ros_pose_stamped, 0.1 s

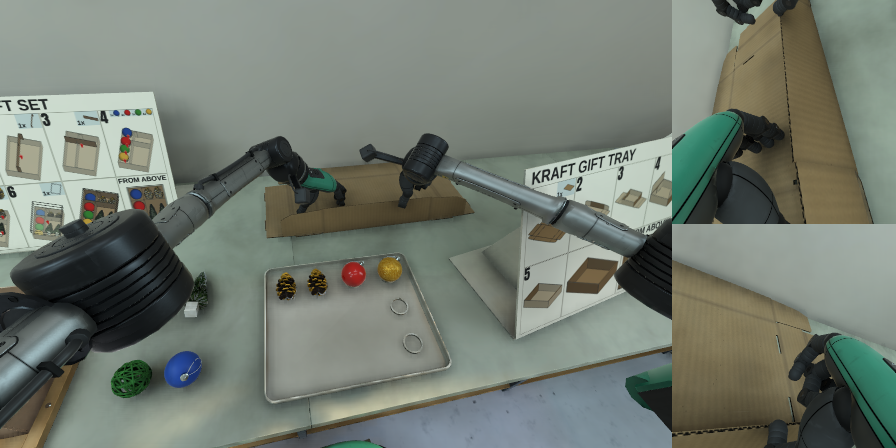R 602 -321 59, 10 -6 -99, 84 -53 12, 26, tips 16 19 106, 16 77 107, 6 43 74, -10 40 66, -22 39 60. L 635 -120 15, 12 1 -99, -25 97 -2, 96, tips 15 10 122, 21 -103 125, 4 -104 126, -12 -104 122, -28 -101 104. Base. Head -14 38. Camera 137 -19 484, 68 -19 -71, -24 -97 3
right_pose: {position: {x: 0.6024, y: -0.3210, z: 0.0586}, orientation: {x: 0.873, y: 0.484, z: 0.030, w: 0.052}}
right_gripper: {position: 0.0257}
right_thumb: {thumb_x: 0.0164, thumb_y: 0.0195, thumb_z: 0.1055}
right_index: {index_x: 0.0163, index_y: 0.0769, index_z: 0.1072}
right_middle: {middle_x: 0.0060, middle_y: 0.0435, middle_z: 0.0739}
right_ring: {ring_x: -0.0099, ring_y: 0.0403, ring_z: 0.0658}
right_little: {little_x: -0.0217, little_y: 0.0390, little_z: 0.0600}
left_pose: {position: {x: 0.6349, y: -0.1199, z: 0.0152}, orientation: {x: -0.129, y: 0.990, z: -0.003, w: 0.058}}
left_gripper: {position: 0.0960}
left_thumb: {thumb_x: 0.0154, thumb_y: 0.0100, thumb_z: 0.1224}
left_index: {index_x: 0.0210, index_y: -0.1033, index_z: 0.1247}
left_middle: {middle_x: 0.0042, middle_y: -0.1035, middle_z: 0.1255}
left_ring: {ring_x: -0.0124, ring_y: -0.1044, ring_z: 0.1217}
left_little: {little_x: -0.0276, little_y: -0.1012, little_z: 0.1040}
base: {forward: 0.0000, left: 0.0000, turn_left: 0.000}
head: {pan: -0.243, tilt: 0.664}

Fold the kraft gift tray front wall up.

right_pose: {position: {x: 0.6051, y: -0.3220, z: 0.0468}, orientation: {x: 0.873, y: 0.484, z: 0.027, w: 0.051}}
right_gripper: {position: 0.0278}
right_thumb: {thumb_x: 0.0178, thumb_y: 0.0162, thumb_z: 0.1050}
right_index: {index_x: 0.0163, index_y: 0.0770, index_z: 0.1073}
right_middle: {middle_x: 0.0065, middle_y: 0.0437, middle_z: 0.0744}
right_ring: {ring_x: -0.0102, ring_y: 0.0404, ring_z: 0.0662}
right_little: {little_x: -0.0207, little_y: 0.0388, little_z: 0.0592}
left_pose: {position: {x: 0.6317, y: -0.1162, z: 0.0041}, orientation: {x: -0.129, y: 0.990, z: 0.003, w: 0.052}}
left_gripper: {position: 0.0837}
left_thumb: {thumb_x: 0.0184, thumb_y: 0.0059, thumb_z: 0.1229}
left_index: {index_x: 0.0210, index_y: -0.1030, index_z: 0.1248}
left_middle: {middle_x: 0.0052, middle_y: -0.1029, middle_z: 0.1272}
left_ring: {ring_x: -0.0123, ring_y: -0.1037, ring_z: 0.1216}
left_little: {little_x: -0.0279, little_y: -0.1028, little_z: 0.1037}
base: {forward: 0.0001, left: 0.0001, turn_left: 0.000}
